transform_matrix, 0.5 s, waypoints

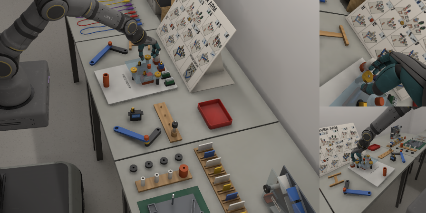R 565 177 65, -2 -1 -100, 92 39 -2, 35, tips 12 16 104, 18 63 105, 3 63 105. Camera 353 -1159 1134, 14 69 -71, 99 -16 4
matrix: -0.394 0.919 -0.021 0.565 0.919 0.394 -0.008 0.177 0.000 -0.023 -1.000 0.065; gripper: 0.035; thumb: 0.012 0.016 0.104; index: 0.018 0.063 0.105; middle: 0.003 0.063 0.105

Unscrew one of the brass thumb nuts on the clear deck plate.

matrix: 0.504 0.863 -0.001 0.566 0.863 -0.504 -0.002 0.176 -0.002 0.000 -1.000 0.073; thumb: 0.012 0.015 0.104; middle: 0.003 0.064 0.105
